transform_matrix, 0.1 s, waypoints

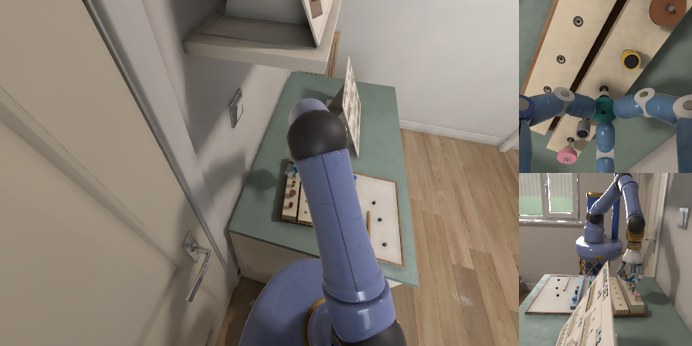R 553 186 96, 0 0 -100, -10 99 0, 18, tips 0 -18 133, 14 8 133, -15 8 133. Base. Camera 11 172 782, 57 17 -80, 28 -96 0
matrix: -0.995 -0.101 -0.001 0.553 -0.101 0.995 0.001 0.186 0.001 0.001 -1.000 0.096; gripper: 0.018; thumb: 0.000 -0.018 0.133; index: 0.014 0.008 0.133; middle: -0.015 0.008 0.133
base: 0.000 0.000 0.000

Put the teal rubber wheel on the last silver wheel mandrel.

matrix: -0.995 -0.101 -0.001 0.553 -0.101 0.995 0.001 0.186 0.001 0.001 -1.000 0.091; gripper: 0.004; thumb: 0.000 -0.016 0.131; index: 0.010 0.004 0.130; middle: -0.011 0.006 0.130
